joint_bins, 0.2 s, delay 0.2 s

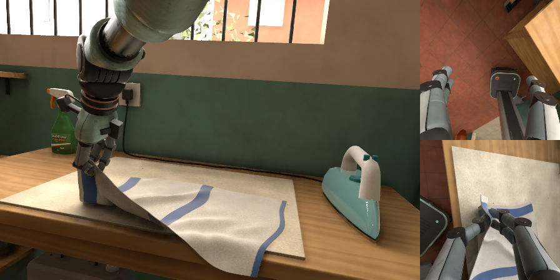R joints -26 8 103 5 -47 48, 372 -279 81, 49 -1 -87, 61 -71 36, 0, tips 0 -7 146, 12 5 147, -12 7 147. L joints 24 0 77 0 -101 90, 545 238 202, 0 0 -100, 0 -100 0, 126, tips 0 75 145, 12 -74 147, -12 -74 147. Torso joints 924. Camera -226 -174 249, 83 -53 -17, -52 -85 7

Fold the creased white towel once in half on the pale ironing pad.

147 145 110 160 117 119 0 128 128 128 128 128 128 128 128 128 128 128 128 128 128 128 255 128 128 128 128 128 128 128 128 128 128
